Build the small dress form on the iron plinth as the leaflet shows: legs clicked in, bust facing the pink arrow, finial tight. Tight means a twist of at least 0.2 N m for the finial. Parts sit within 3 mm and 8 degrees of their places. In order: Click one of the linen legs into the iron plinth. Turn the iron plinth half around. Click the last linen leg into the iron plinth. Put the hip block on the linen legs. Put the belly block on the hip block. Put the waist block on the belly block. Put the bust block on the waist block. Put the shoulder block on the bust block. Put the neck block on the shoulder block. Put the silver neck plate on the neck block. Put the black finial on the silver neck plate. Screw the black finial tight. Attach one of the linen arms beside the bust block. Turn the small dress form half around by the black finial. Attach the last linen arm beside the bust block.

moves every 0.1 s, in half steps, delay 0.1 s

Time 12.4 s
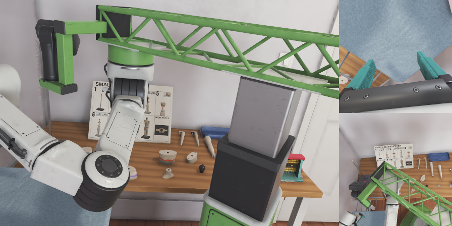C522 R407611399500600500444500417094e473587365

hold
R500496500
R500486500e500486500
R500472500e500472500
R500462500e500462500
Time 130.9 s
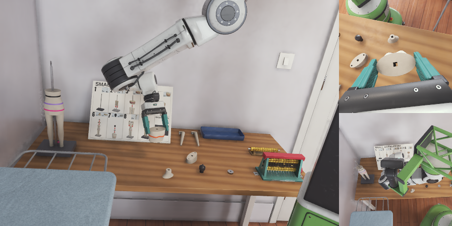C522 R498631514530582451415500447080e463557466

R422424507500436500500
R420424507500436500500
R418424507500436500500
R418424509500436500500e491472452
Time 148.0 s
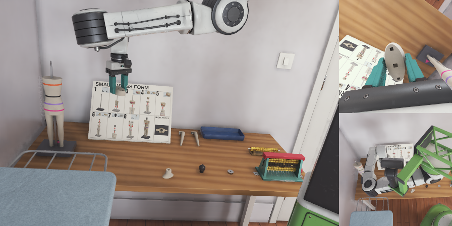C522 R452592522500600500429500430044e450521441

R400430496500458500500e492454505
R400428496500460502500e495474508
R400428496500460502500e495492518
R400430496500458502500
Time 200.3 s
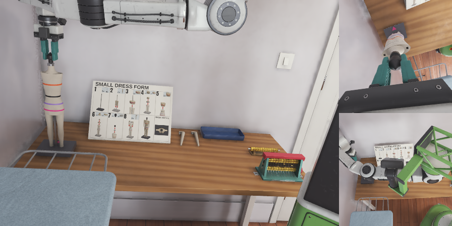C522 R386566520500600500600500493026e446510462

R500498500500604500500e500492500
R502498500500604500500
R502498500500604500500
R502498500500606500500
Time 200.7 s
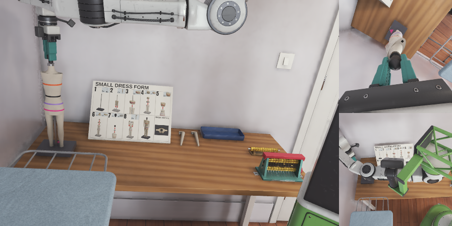C522 R386566520500600500565500424026e446510462

R502498500500606500500
R502498500500604500500e498494502
R502498500500604500500
R502498500500606500500
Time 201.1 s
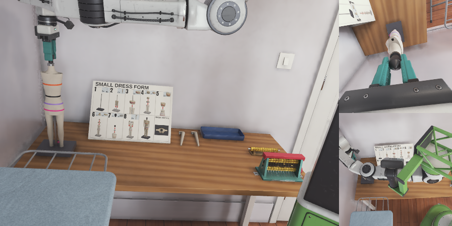C522 R386566520500600500503500400026e446509463

R502498500500606500500
R502498500500604500500e502494496
R502498500500604500500
R502498498500606500500
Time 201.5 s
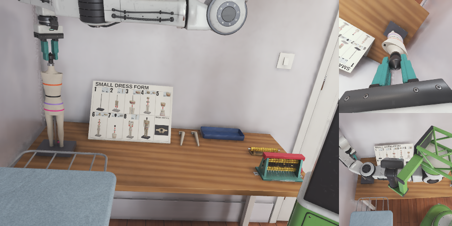C522 R386566520500600500432500427026e446509463

R502498500500606500500
R502498500500604500500e502496496
R502498498500604500500
R500498498500606500500
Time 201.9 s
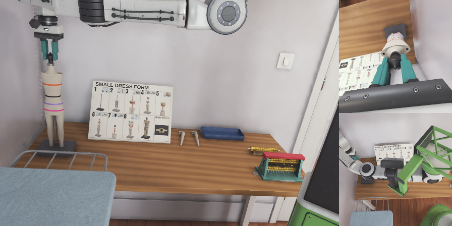C522 R386566520500600500400500505026e446509463

R500498498500606500500e500494498
R500498500500604500500
R500498500500604500500
R500498500502606500500
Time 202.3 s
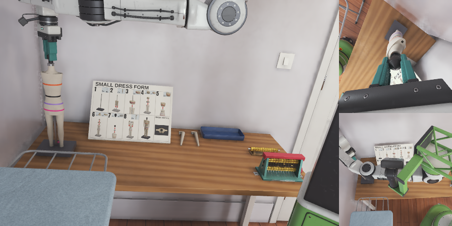C522 R387566520500600500433500574026e446508463

R500498500500606500500
R500498500500604500500e502496498
R500498500502604500500
R500498500500598500515
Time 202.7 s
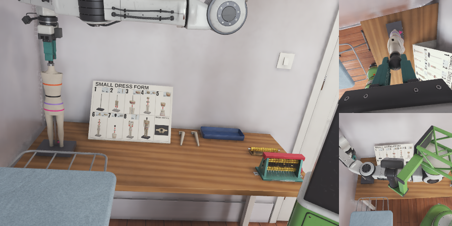C522 R387566520500600500504500600026e446508463

R500498500500562500512
R500498500502524500500
hold
hold
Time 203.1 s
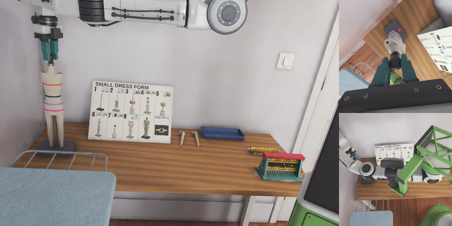C522 R386566520500600500541500591032e446508463

hold
R500500500500492500500
R500500500500454500500e502494496
R502498500500412500500
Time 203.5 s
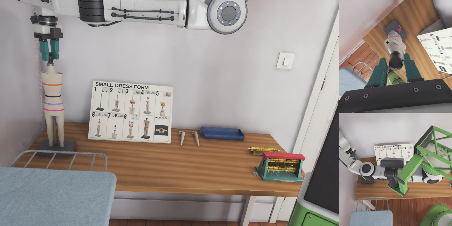C522 R386566520500600500535499594038e446508463

R502498500500392500500
R500500500500390500500
R500500500500390500500e500500500
R500498500500390500500
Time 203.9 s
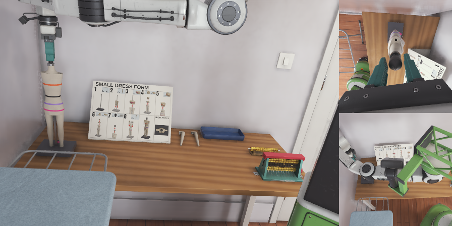C522 R386566520500600500459500591038e446508462

R500498500500388500500
R502500500500388498500e500498502
R502500500500390498500
R500498500500390500500
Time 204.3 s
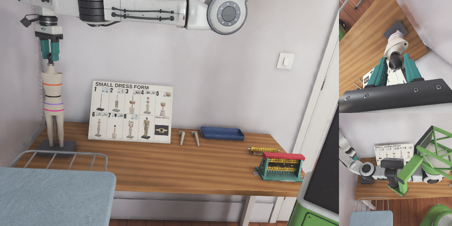C522 R386566520500600500405500532038e446508462

R500500500500390500500
R500500498500388500500e500498498
R502498500500388500500
R500498500500390500500
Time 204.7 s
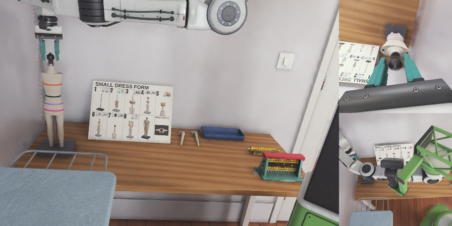C522 R386566520500600500412500452038e446509462

R500500500500390498500
R500498500500388500500
R502498500500390500500e500500498
R502500500500390500500
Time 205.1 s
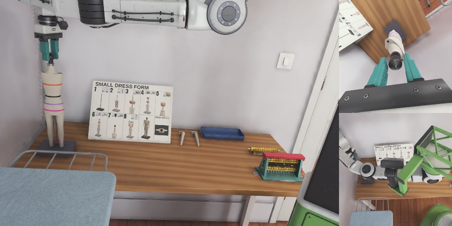C522 R386566520500600500475500403038e446510463

R500500500500388500500
R500498500500388500500e500496500
R500498500500390500500
R500498498500390500500
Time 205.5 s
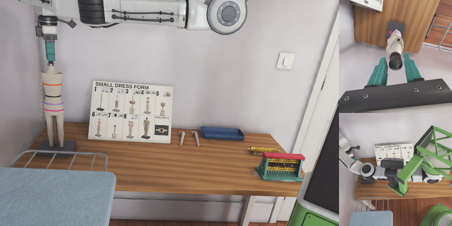C522 R386566520500600500545500411038e446509463

R502500500502390500500
R502500500500390500500
R500500500500388500500e502498498
R500500502500388500500
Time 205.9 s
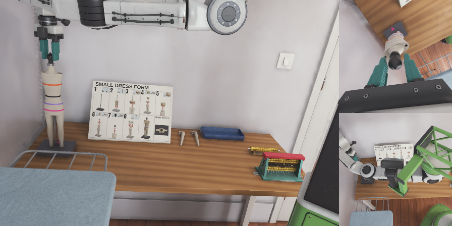C522 R387566520500600500598500482038e446511463

R500498500500390500500
R502500500500398500500
R500500498500434500500
hold
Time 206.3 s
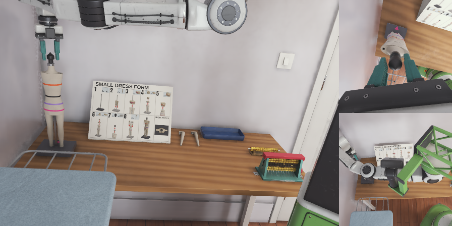C522 R387566520500600500584500555038e446511463

R500498500500496500500
R502498500500500500462
hold
R500500500
hold
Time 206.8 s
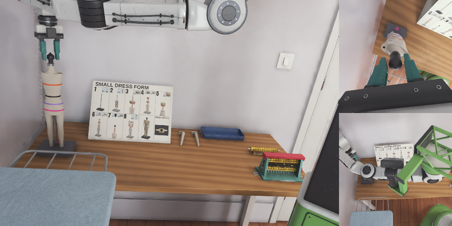C522 R387566520500600500581500559038e446511463

hold
hold
hold
hold
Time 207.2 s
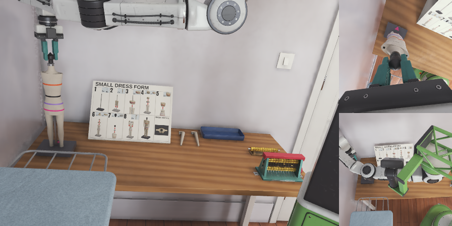C522 R386566520500600500581500559026e446511463

R500500500500546500500e502494496
R500500500500592500500
R500500500500610500500
R500500500500610502500
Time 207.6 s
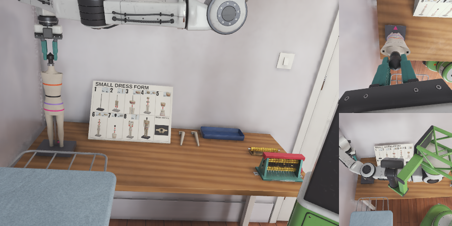C522 R386566520500600500598500520026e446511463

R500500500500610500500e502492496
R500500500500610500500
R500500500500612500500
R500500500500612500500
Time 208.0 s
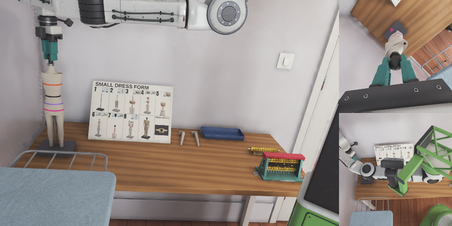C522 R386566520500600500581500442026e446510463

R500500500500610500500
R500500500500610500500e502492496
R502500500502610500500
R500500500502612500500
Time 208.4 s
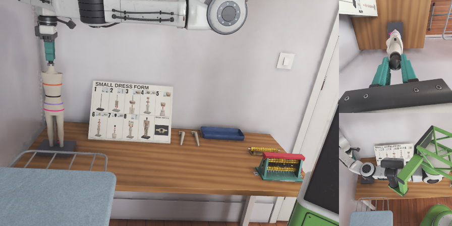C522 R386566520500600500513500401026e446509463

R500500500502612500500
R500500500502610500500
R502500500502610500500e500492494
R502500500502612500500
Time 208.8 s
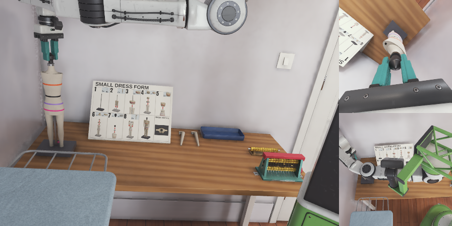C522 R386566520500600500436500423026e446509463

R500500500500612500500
R500498500500610500500
R500498500500610500500
R500498500500610500500
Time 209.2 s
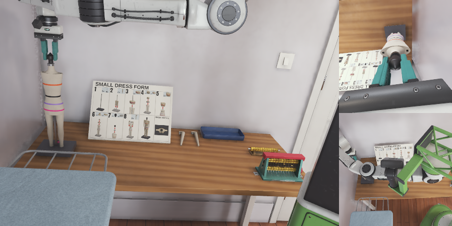C522 R386566520500600500400500494026e446509463

R500498500500610500500e500496500
R500498500500612500500
R500498500500612500500
R500498500500610500500e500494500
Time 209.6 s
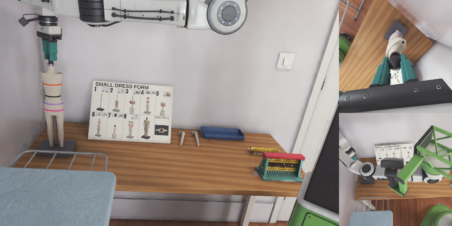C522 R386566520500600500428500569026e446509463

R500498500500610500500
R500498500500612500500
R500498500500612500500
R500498500500604500515e502494498
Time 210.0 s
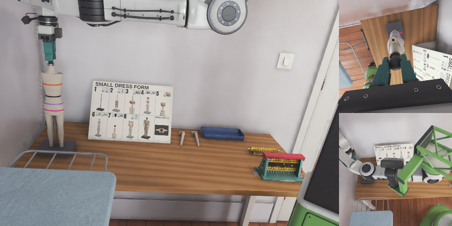C522 R386566520500600500502500600026e446508463

R500498500500564500512
R500498500500524500500
hold
hold
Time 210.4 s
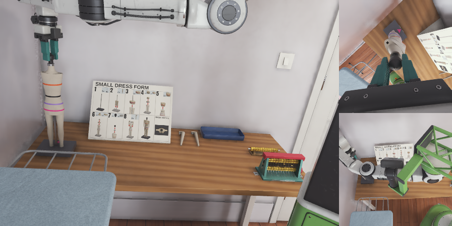C522 R386566520500600500540500591035e446508463

hold
R502500500500492500500
R502500500500454500500
R502500500500412500500
